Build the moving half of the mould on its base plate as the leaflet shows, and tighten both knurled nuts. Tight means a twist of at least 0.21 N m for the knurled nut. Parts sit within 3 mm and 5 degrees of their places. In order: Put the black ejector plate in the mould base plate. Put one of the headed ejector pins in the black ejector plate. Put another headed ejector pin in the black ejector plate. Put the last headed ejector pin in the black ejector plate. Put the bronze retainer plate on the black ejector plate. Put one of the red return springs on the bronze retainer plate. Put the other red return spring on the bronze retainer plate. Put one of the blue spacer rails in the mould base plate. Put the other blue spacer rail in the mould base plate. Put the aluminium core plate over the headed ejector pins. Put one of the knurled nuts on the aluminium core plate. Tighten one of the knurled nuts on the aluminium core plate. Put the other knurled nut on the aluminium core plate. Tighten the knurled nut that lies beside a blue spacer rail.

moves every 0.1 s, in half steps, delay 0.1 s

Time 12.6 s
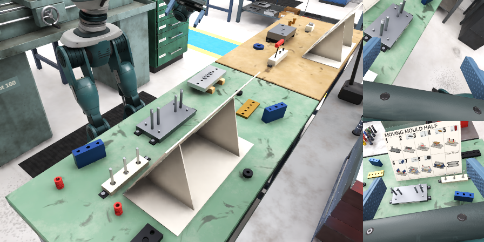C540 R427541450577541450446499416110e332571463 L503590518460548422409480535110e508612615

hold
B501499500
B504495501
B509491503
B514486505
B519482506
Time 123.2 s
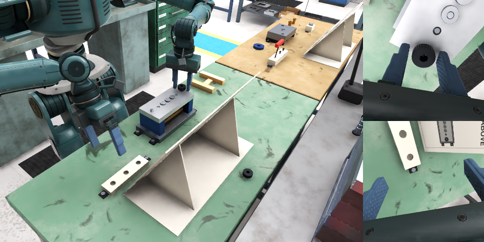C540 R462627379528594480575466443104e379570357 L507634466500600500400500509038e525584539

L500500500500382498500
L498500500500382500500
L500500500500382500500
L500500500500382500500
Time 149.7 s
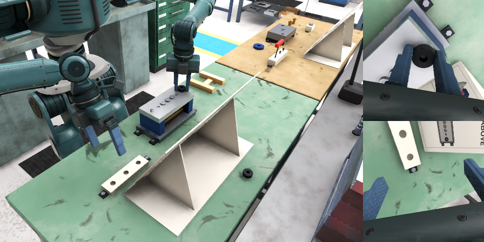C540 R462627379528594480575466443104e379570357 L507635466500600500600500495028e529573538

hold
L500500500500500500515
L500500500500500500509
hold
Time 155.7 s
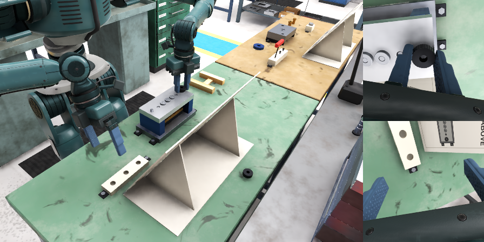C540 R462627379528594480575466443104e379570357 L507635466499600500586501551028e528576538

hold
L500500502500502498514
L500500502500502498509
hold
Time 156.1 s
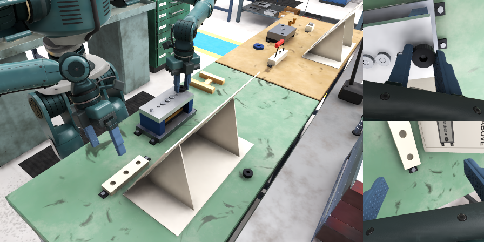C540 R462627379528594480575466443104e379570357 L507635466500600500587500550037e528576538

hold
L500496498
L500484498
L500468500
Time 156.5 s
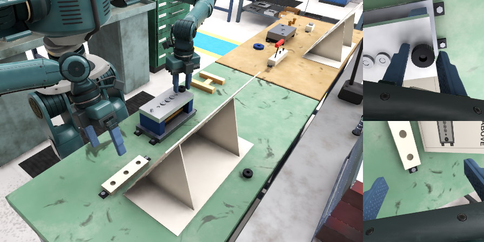C540 R462627379528594480575466443104e379570357 L507634466500600500587500550037e528575538

L503452508
L507444519500494502513
L513454536504478503500
L517470551505462505500
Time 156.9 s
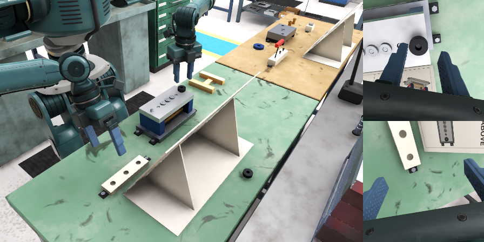C540 R462627379528594480575466443104e379570357 L509624470500600501583500556050e528570543

L518486559509442509500
L519496563508428511500e481484560
L519502563508422513500
L517502561506420513500
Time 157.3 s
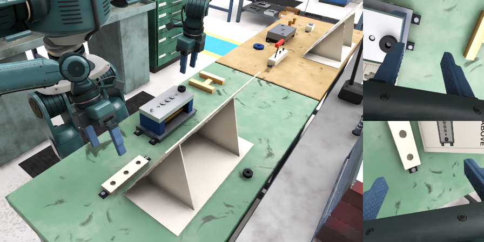C540 R462627379528594480575466443104e379570357 L513622483491599504546501589050e524567556

L517502561506420515500
L520504559504422515500
L522504558500422514500
L520502557498422514500
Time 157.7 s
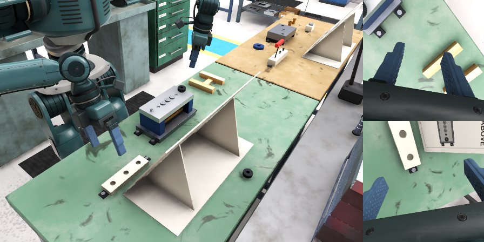C540 R462627379528594480575466443104e379570357 L517623496479598498489500599050e516565571

L520502557494422513500
L522502556492422513500
L524502556492422513500
L527502554490422511500
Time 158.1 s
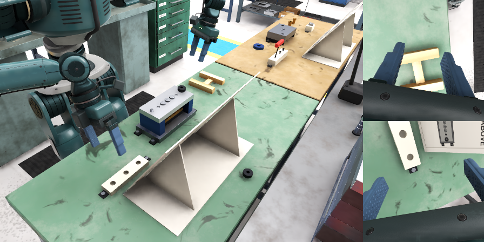C540 R462627379528594480575466443104e379570357 L522623508476595479435500576050e502559586

L527504554489422508500
L528502557487422508500e425472544
L530502559485422506500e422474539
L530502557486422502500e422476533
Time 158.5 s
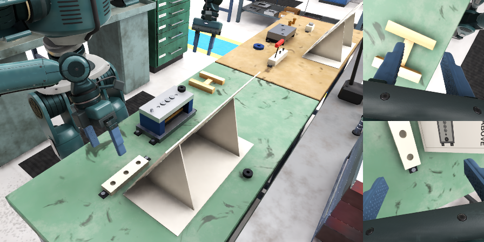C540 R462627379528594480575466443104e379570357 L528624520489590459404500526050e486552596

L528502557488432500500e432478525
L527502554488444498500e443480516
L523502548492464499500
L517502537498482500500
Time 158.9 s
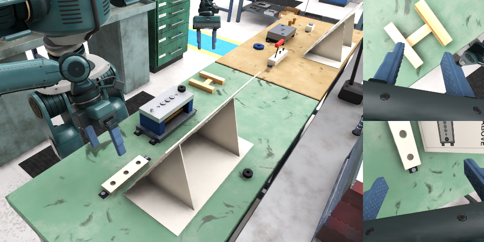C540 R462627379528594480575466443104e379570357 L534624531508587451401500485050e474548600

L509500520500494500500
L501500506500498500500
L500500502
hold
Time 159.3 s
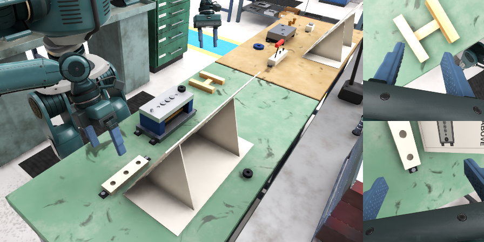C540 R462627379528594480575466443104e379570357 L535624533509587451402500481050e472548600

hold
B499502496
B498507488
B496512479
B495516471
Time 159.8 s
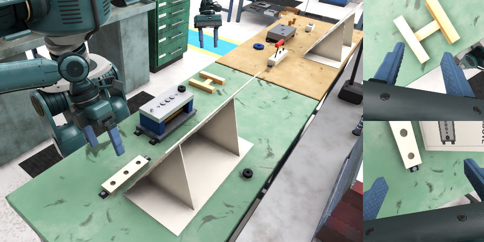C540 R460627380527594479574466441104e376570361 L537624532508587451401500484050e477548601

B494520463
B494524455
B493527449
B492530443
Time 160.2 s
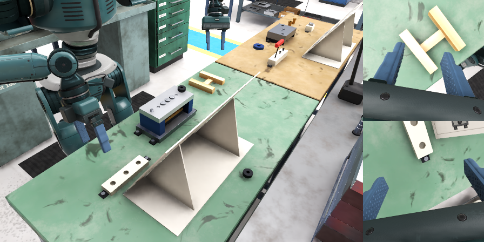C540 R451627383525594476566466433104e364570375 L545624526502587450400500496050e495548600

B491533438
B490536434
B490538432
B490538430
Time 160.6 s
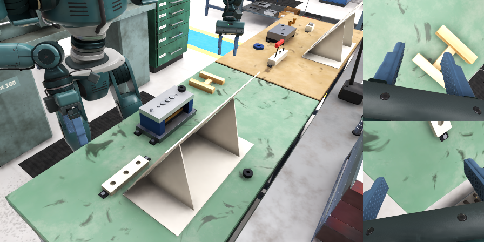C540 R436627391520594472552466422104e349570401 L556624513493587451401500515050e522548596

B490538429
B490538428
B491538430
B491537433
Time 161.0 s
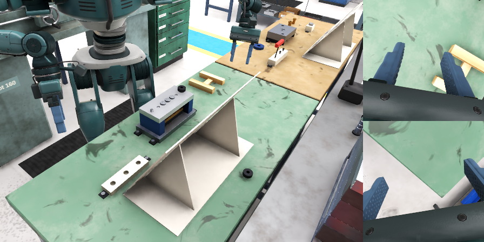C540 R422627403513594468534466413104e339570431 L565624497482587453406500535050e550548585

B491534437
B491532441
B492529446
B493526452
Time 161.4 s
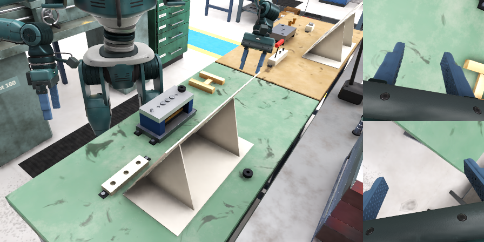C540 R413627416507594467517466408104e336570458 L570624482474587457415500552050e571548571

B494522459
B495518467
B496513475
B497508483
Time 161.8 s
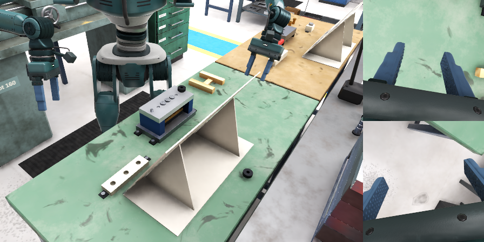C540 R408627425503594466507466406104e337570473 L572624472469587461421500562050e582548562

B499504492
hold
hold
hold
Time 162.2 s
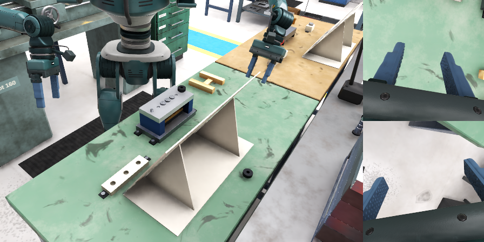C540 R407627426502594466505466406104e337570475 L572624470468587461423500563050e583548560

hold
L502506484
L505514464498500502500
L507524438495500505500
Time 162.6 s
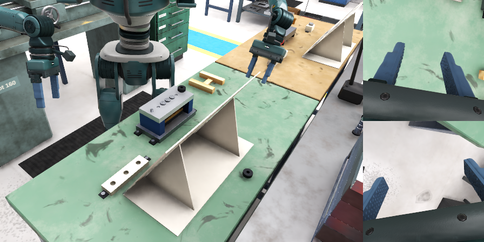C540 R407627426502594466505466406104e337570475 L572625467468586461423500563050e585549557

L509530421491498507500
L511534411489496508500
L511534407489496508500
L510534404489498508500
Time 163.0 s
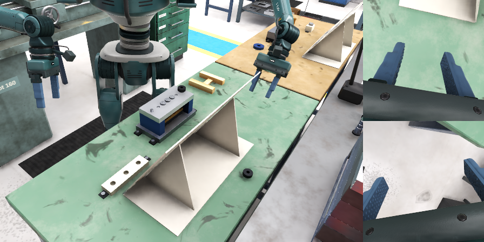C540 R407627426502594466505466406104e337570475 L574632450464582455422499562050e590556541

L508532402487498508500
L506532404487496508500
L502532403487496508500
L494530402487496508500
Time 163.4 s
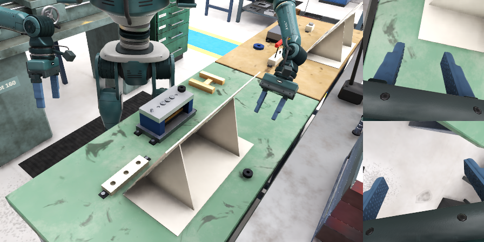C540 R407627426502594466505466406104e337570475 L575639430459575448421499561050e591563522

L487528405489498506500
L479526410493498503500
L473520419e478524428
L472514439e480514441
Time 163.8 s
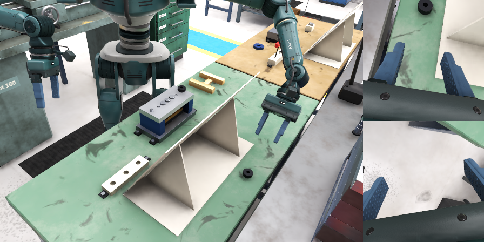C540 R407627426502594466505466406104e337570475 L572645410457570443420499560050e587571505

L477506460498500500500
L488504482
hold
L500500500
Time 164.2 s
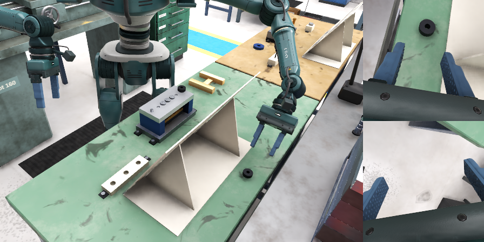C540 R407627426502594466505466406104e337570475 L568646402457569442420500560050e585572500

hold
L498500498
L492506489500504500500
L485512480500508500500
L476518470502514498500
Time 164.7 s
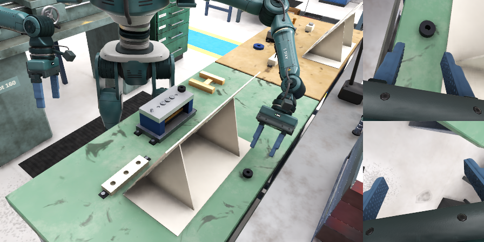C540 R407627426502594466505466406104e337570475 L567647401455569443421500562050e583573497

L473522466502518498500
L471526465502516498500
L472530470502512498500
L474528472
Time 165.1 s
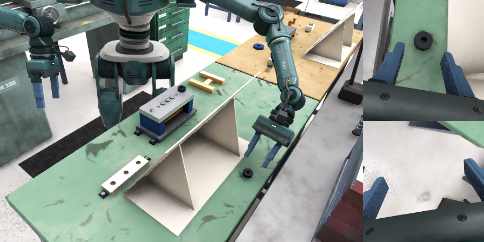C540 R407627426502594466505466406104e337570475 L561652394450571450429500570050e576579486

L477528477500502500500
L482524483
L488516488
L495508493
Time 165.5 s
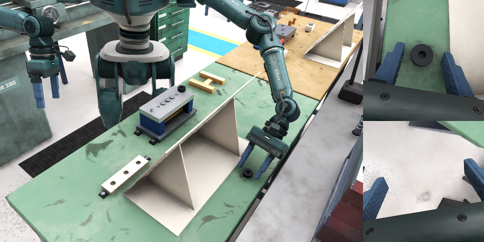C540 R407627426502594466505466406104e337570475 L556658389449571451430500572050e571583481

hold
hold
L500500500500500500465
hold
hold
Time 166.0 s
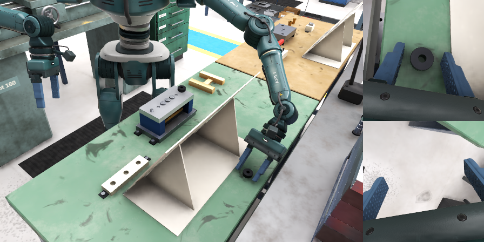C540 R407627426502594466505466406104e337570475 L556658389449571451430500572045e570584481

hold
hold
hold
L500496502
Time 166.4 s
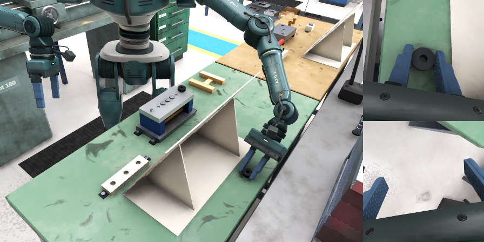C540 R407627426502594466505466406104e337570475 L556658389449571451430500572028e570584481

L503484505
L509468509
L521458525
L534454545
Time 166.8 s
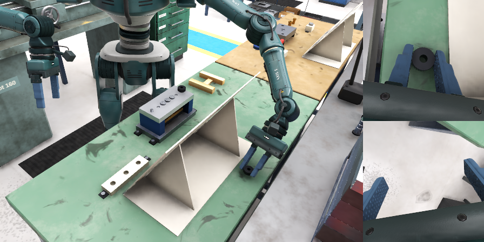C540 R407627426502594466505466406104e337570475 L557654390449571451430500572028e575579485

L544456559
L544460561
L535470550
L525478536
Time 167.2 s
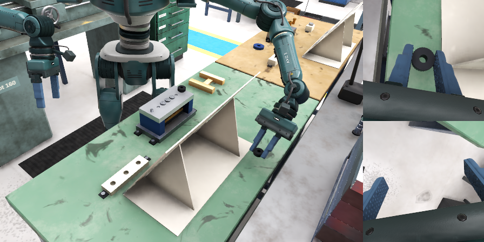C540 R407627426502594466505466406104e337570475 L566645402449571451430500571028e584573498

L513488520
L505496507
hold
hold
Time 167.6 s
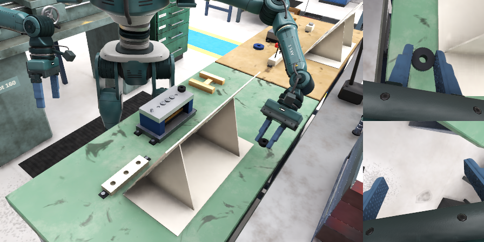C540 R407627426502594466505466406104e337570475 L569643406449571451430500572028e585571500

L508498513
L518494533
L528488557
L533484578
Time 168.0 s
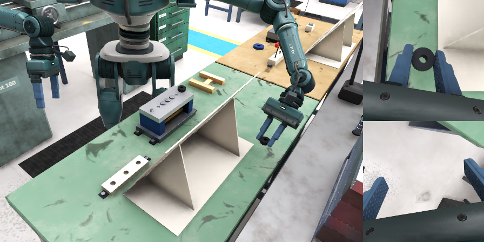C540 R407627426502594466505466406104e337570475 L571642411449571451430500572028e588569506

L525478593500504500500
L510474600500506500500
L487472601500510500500
L468470596500512502500
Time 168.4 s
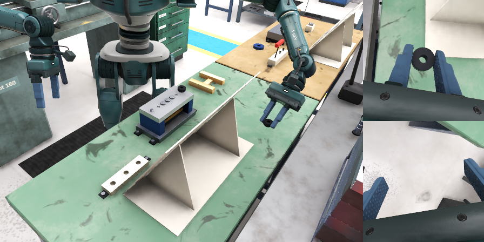C540 R407627426502594466505466406104e337570475 L575637431449571452432500573028e591562525

L449468588500514502500e499468579
L434468579502514502500e496474572
L420472567502516500500e491480559
L407474553500516500500
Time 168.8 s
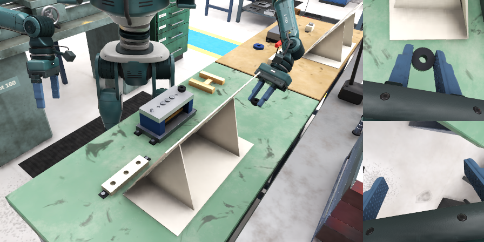C540 R407627426502594466505466406104e337570475 L564630449444571457439500579028e590555541

L400480538500514500500
L394484523500514502500
L392490509502514502500
L391494497502514500500
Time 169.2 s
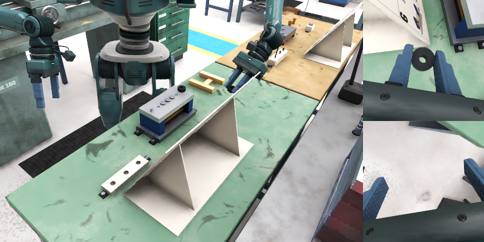C540 R407627426502594466505466406104e337570475 L542626457439571463448500586028e590554542

L391498484500514500500
L392502478500512502500
L393504474500512502500
L395502471500512500500
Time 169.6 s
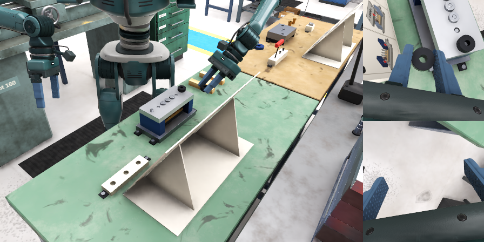C540 R407627426502594466505466406104e337570475 L519626454436571470457500590028e591561528

L395502471500510500500e490544404
L397504471500508500500e482538400
L401504472e475536404
L409504473e468536411
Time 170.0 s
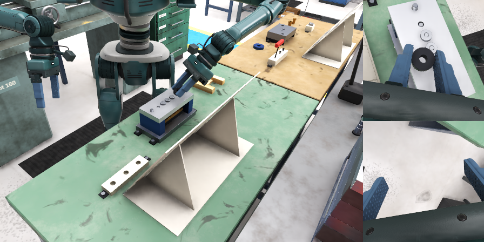C540 R407627426502594466505466406104e337570475 L496627448434571475464500593028e587570506

L430502480e473526434
L455500488500500502500
L479500493
hold
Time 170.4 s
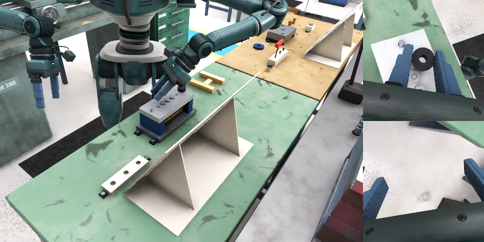C540 R407627426502594466505466406104e337570475 L483627444434571475464500593028e583574496

hold
hold
L498500486
L494502469
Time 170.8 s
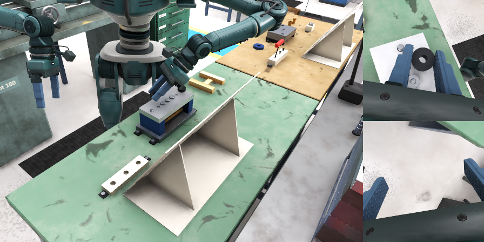C540 R407627426502594466505466406104e337570475 L483628443434570474464500593028e582574495

L494502459
L496504459
L496508471
L498510486
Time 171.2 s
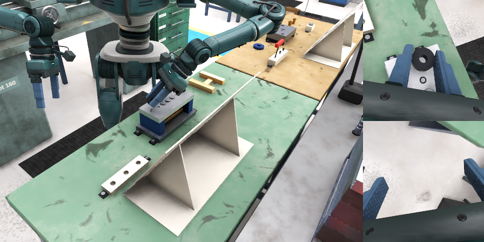C540 R407627426502594466505466406104e337570475 L481629435434570475464500593028e579576490

L501512496
L500512500
L500512500
L500512500
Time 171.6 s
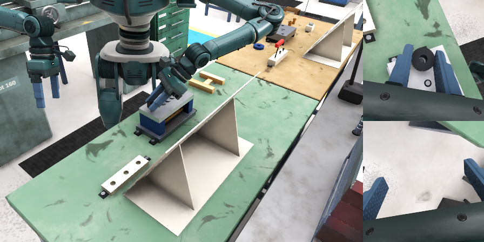C540 R407627426502594466505466406104e337570475 L481631434434570475464500593028e579577490

hold
L500502500
hold
hold
L500500500500514498500
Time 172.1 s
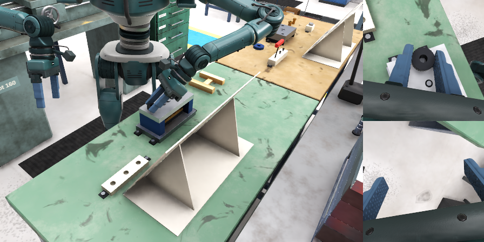C540 R407627426502594466505466406104e337570475 L481632434434570475464500593028e579577489

L500500502500528498500
L500500502500536500500
L500500502498538500500
L500500502498538500500
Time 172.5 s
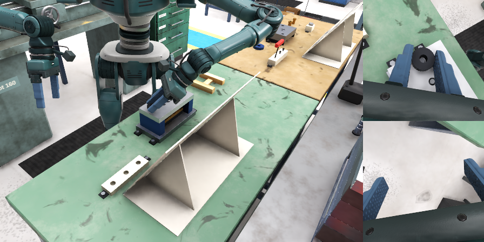C540 R407627426502594466505466406104e337570475 L481632435430571492488500599028e577578486

L500500502500538500500
L500500502498538500500
L500500502498536500500
L500500502500532500500
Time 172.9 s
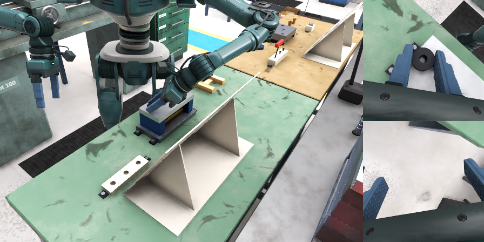C540 R407627426502594466505466406104e337570475 L481632435430571512516500599028e572580481

L500500502498526500522
L500500500498516500500
hold
hold
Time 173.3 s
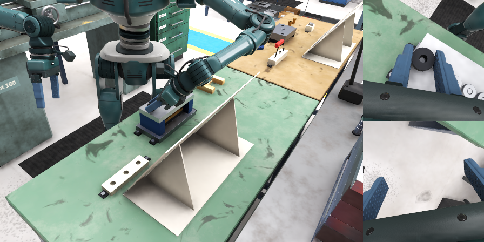C540 R407627426502594466505466406104e337570475 L481632435432571521529500596028e570581478

hold
hold
L500500500
hold
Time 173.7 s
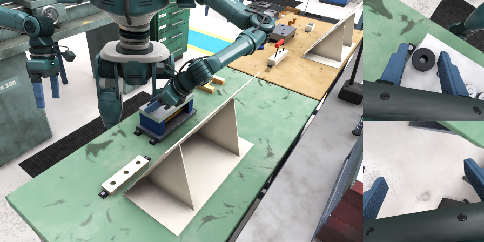C540 R407627426502594466505466406104e337570475 L481632435432571520529500596049e570581478

L500500500501498496500e502490498
L500502500497482477500e507470495
L502502498492468458500
L503500496493460452500
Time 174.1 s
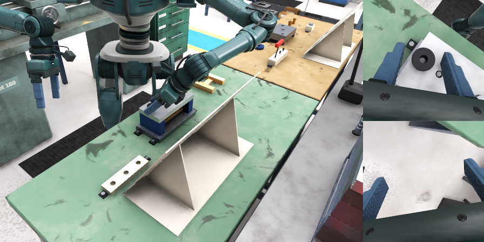C540 R407627426502594466505466406104e337570475 L482633435443581510517499599050e570575477

L503500496497456451500
L504502499503452450500
L504502499508444447500
L504502501514430447500
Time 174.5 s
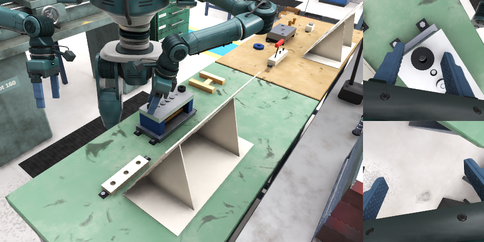C540 R407627426502594466505466406104e337570475 L483633435476597496481499598050e563567468

L504502501519418454500
L502502500516406474500
L500500500507398491500
L502500502502396498500e494502497
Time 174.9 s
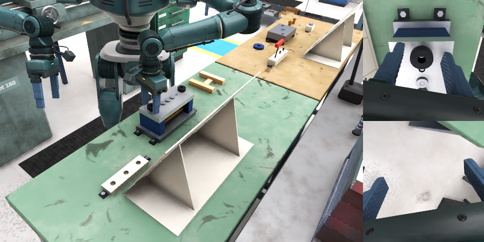C540 R407627426502594466505466406104e337570475 L483633435500600500424500565050e553566461

L500500500500394500500
L500500500500394500500
L500500500500394500500
L500500500500394500500
